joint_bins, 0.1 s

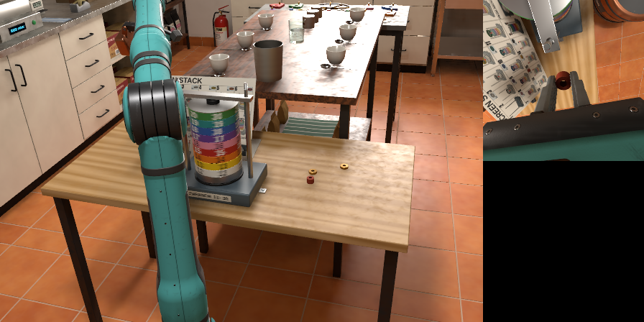R joints -51 3 81 0 96 -63, 446 481 373, 0 0 -100, -91 -41 0, 22. Base. Camera -422 -681 876, 62 61 -49, 67 -74 -6

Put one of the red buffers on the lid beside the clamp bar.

131 128 127 128 129 125 0 128 128 128
